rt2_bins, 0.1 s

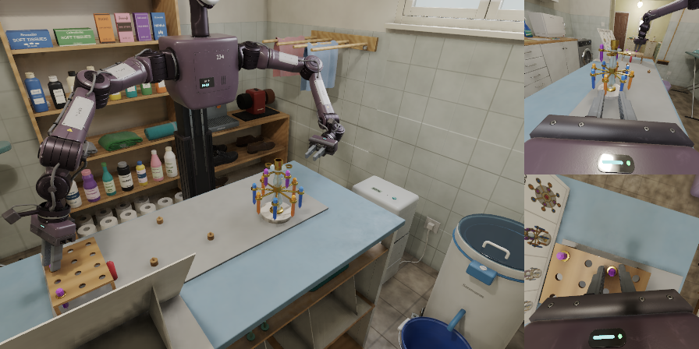R 511 -714 933, 12 -32 -94, -93 -37 0, 25. L 536 188 976, 25 -95 -17, -97 -25 0, 25. Base. Camera 1290 -660 1521, -68 54 -49, 62 79 1

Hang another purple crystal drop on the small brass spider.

0 129 128 127 128 128 128 198 128 128 128 128 128 128 197 128 128 128
